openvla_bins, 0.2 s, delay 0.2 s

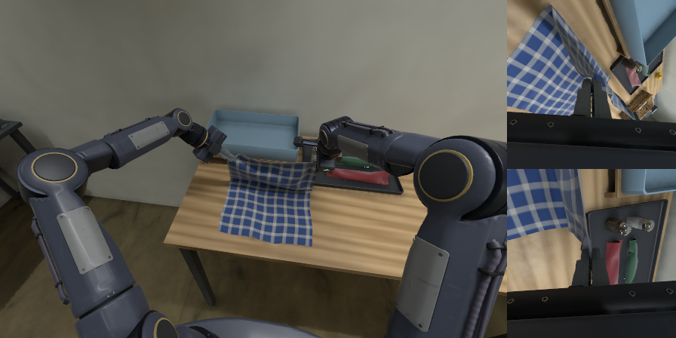R 223 -13 765, 7 34 94, 13 -94 33, 2. L -83 -41 797, 62 40 68, 60 -80 -7, 2. Base. Head 8 45. Camera 725, 0 -70 -71

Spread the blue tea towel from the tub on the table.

125 144 122 128 128 128 1 126 144 123 134 133 140 0 128 128 128 128 128
